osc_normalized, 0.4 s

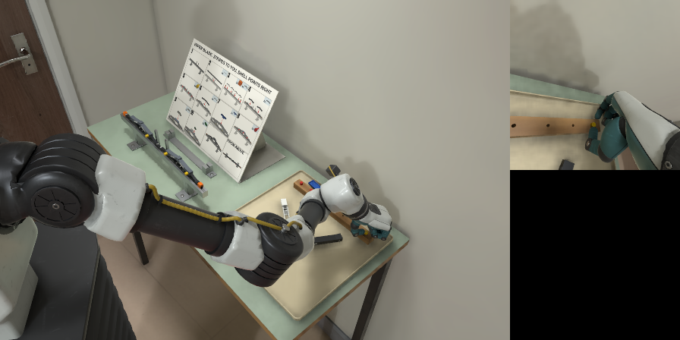R 246 -762 23, 0 0 -100, 9 -100 0, 8, tips 18 30 106, 18 63 107, 7 44 74, -9 40 66, -21 39 59. Base. Camera -422 -386 916, 73 -9 -68, -12 -99 0

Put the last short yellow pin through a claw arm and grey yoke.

[-0.004, 0.003, -0.005, 0.000, 0.000, 0.000, 0.93, 0.000, 0.032, 0.000, 0.000, -0.025, 0.000, 0.000, 0.000, 0.000, 0.000, 0.000, 0.000, 0.000, 0.000, 0.000, 0.000, 0.000, 0.000]
